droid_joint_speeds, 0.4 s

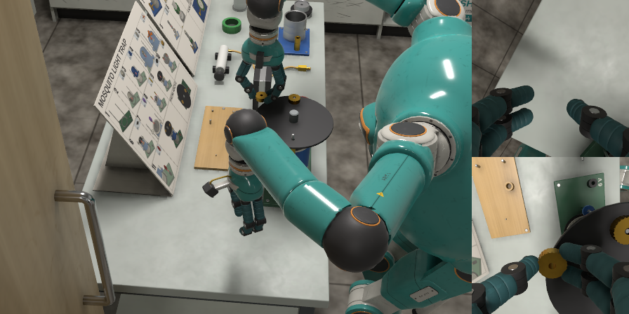R joints 132 36 -75 95 112 -93 -98, 411 54 228, 0 0 -100, -99 -13 0, 18, tips 0 -18 146, 12 16 147, -12 17 147. L joints 105 111 -73 132 -73 85 -2, 352 349 151, 0 0 -100, 68 -74 0, 30, tips 0 24 145, 12 -23 146, -12 -23 146. Torso joints 406. Base. Camera 102 1163 1140, 23 -68 -69, -95 -32 1

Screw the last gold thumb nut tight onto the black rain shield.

[0.05, -0.33, 0.22, -0.04, -0.01, -0.11, -1.04, 0.98, 0.000, 0.000, 0.000, 0.000, 0.000, 0.000, 0.000, 0.000, 0.000, 0.00, 0.00, 0.00, 0.00, 0.00, 0.00, 0.00, 0.76, 0.000, 0.000, 0.000, 0.000, 0.000, 0.000, 0.000, 0.000, 0.000, -0.001, 0.000, 0.000, 0.000]
